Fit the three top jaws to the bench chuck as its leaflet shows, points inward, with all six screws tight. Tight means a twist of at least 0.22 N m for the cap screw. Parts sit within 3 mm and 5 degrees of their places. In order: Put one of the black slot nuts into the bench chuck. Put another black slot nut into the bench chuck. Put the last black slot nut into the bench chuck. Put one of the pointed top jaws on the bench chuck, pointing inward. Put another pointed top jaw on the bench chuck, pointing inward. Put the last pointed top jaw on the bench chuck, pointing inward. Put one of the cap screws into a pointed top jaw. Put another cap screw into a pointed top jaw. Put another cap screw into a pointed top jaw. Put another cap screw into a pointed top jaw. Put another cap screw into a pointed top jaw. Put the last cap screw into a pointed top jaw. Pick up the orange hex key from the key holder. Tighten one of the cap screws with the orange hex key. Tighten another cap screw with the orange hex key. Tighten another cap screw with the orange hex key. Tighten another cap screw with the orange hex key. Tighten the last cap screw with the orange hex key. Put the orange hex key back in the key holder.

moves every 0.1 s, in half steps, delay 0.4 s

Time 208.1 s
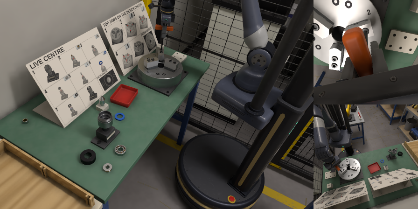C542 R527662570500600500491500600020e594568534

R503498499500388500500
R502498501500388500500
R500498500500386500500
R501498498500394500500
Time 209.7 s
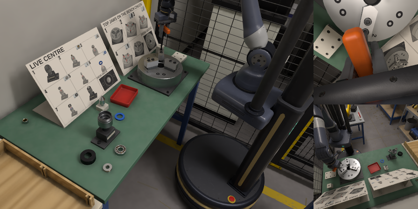C542 R526663570499600500413499451020e594568534

R503500499498614499500
R503500499500618500500
R503500499500616500500
R503500499499614502500
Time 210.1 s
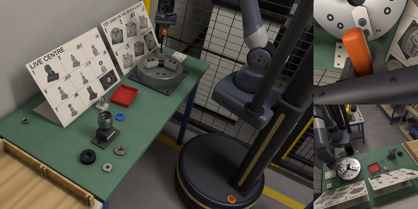C542 R526664570499600501401499510020e593568534

R503500499497616501500
R503500499497616501500
R501500498498618499500
R501500498500616500500
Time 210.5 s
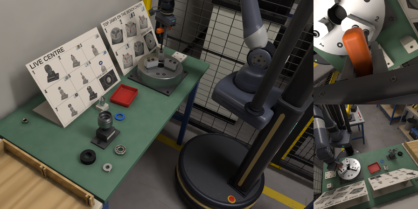C542 R526664570500600501444499583020e593568534

R501498498499616502500
R503498499499616502500
R503500499497616501500
R501498498497614501500
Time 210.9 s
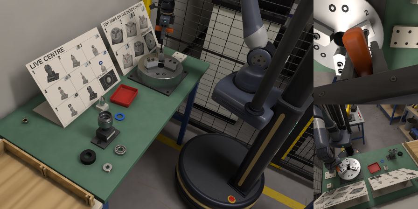C542 R526664569500600500529500596020e593568534

R501498498500614500500
R501500498500616500500
R502500501497616501500
R502498501497616501500
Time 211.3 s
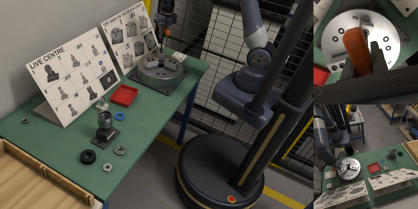C542 R526664569499600500593500537020e593568534

R503498499500616500500
R501498498500616500500
R502498501500616500500
R502500501498608499500
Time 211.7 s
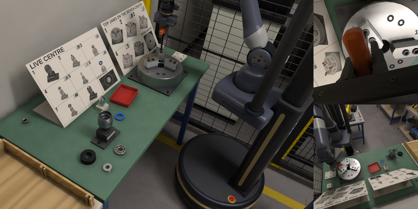C542 R526664569499600500588501453020e593568534

R502498501499568502500
R503498499499524502500
hold
R503498499500500500500
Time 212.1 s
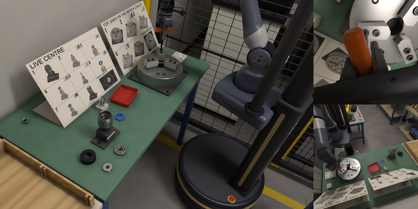C542 R526664569500600501519501402020e593568534

hold
hold
R502490501498484499500
R502484501498464499500
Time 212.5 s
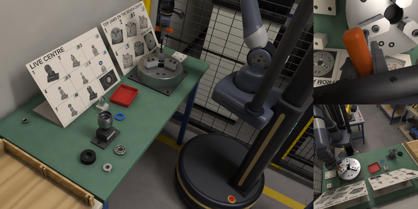C542 R526664569499600500489500401020e593568534

R502488501499432502500
R503494499499402502500
R503498499500390500500
R503498499502386501500
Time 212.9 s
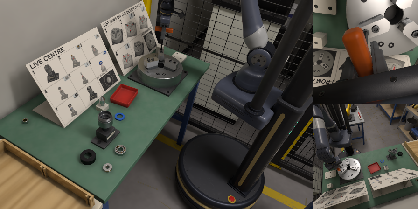C542 R526663569500600500494500400020e593568534

R503498499502386501500
R504498499500386500500
R504498501500386500500
R502498501500386500500
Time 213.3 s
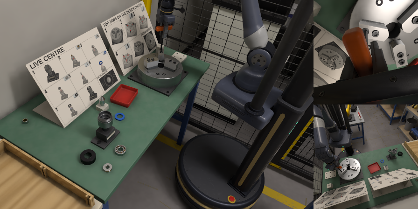C542 R526662569499600500556500417020e594568534

R503498499500386500500
R504498499500386500500
R504498501500386500500
R502498501500386500500
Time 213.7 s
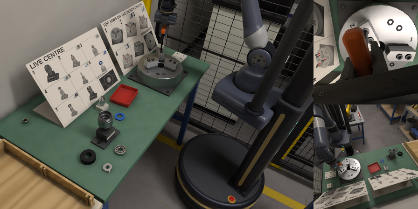C542 R526662569499600500600501491020e594568534

R502498501500388500500
R502498501500388500500
R504498501500384500500
R504498501500384500500
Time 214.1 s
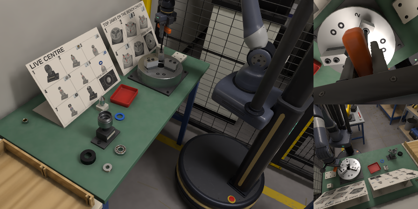C542 R526662569500600500571500571020e594568534

R502498501500384500500
R502498501500388500500
R502498501499386502500
R502498501499386502500
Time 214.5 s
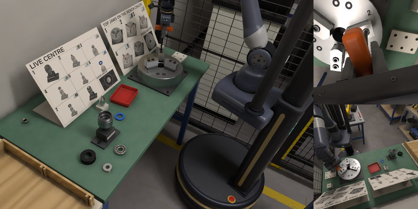C542 R526662569500600500492500600020e594568534

R503498499502384501500
R503498499502386501500
R500498500500388500500
R500498500500394500500
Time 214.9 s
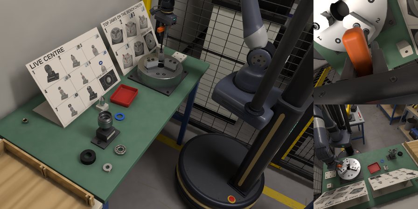C542 R526662570500600500419500558020e594568534

R502498501500432500500
hold
hold
R503498499499500502500
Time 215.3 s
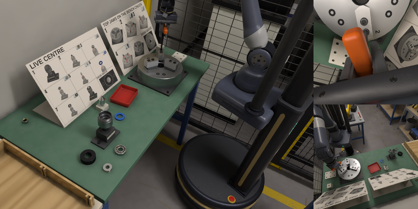C542 R526662570500600500403500476020e594568534

hold
R502498501500498500500
R502498501
hold
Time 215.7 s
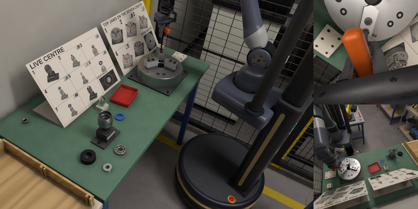C542 R526662570500600500415500448020e594568534

R503498499500502500500
R504498499500504500500
R504502501500506500500
R502506501500508500500
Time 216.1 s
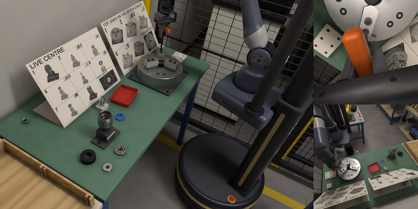C542 R526662570499600500415500447020e594568534

R502508501500516500500
R503506499500552500500
R504502499500590500500
R504500499500608500500
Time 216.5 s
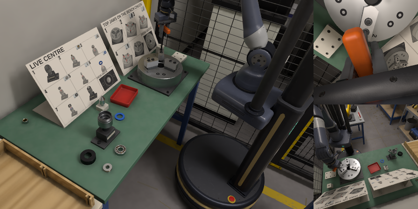C542 R526662570500600500414500449020e594568534

R503500499500610500500
R503500499500610500500
R503500499500610500500
R503500499497610501500
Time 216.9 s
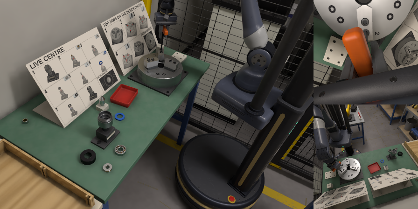C542 R526664570500600500401500486020e593568535

R503500499497612501500
R503500499498610499500
R503500499500610500500
R503500497500612500500
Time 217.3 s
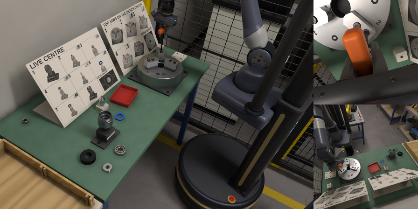C542 R526664570500600501423499564020e593568534

R503500499499612502500
R503500499497608501500
R501500498498612499500
R501500498498610499500
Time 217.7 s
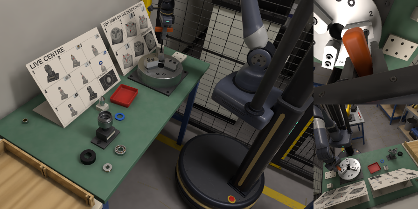C542 R526664569500600501498499600020e593568534

R501500498499612502500
R503500499499610502500
R501500498499610502500
R500500500497610501500
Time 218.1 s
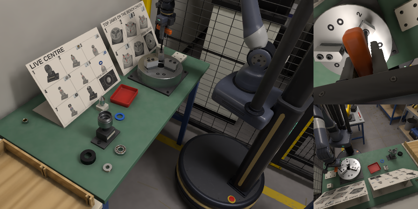C542 R526664569500600501573500568020e593568534

R500500500497610501500
R502498501500612500500
R503498499500608500500
R503498499499592502500
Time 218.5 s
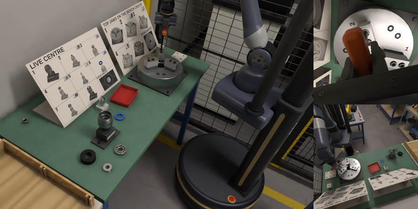C542 R526664569499600501599501489020e593568534

R502498501499572502500
R503498499500542500500
hold
hold
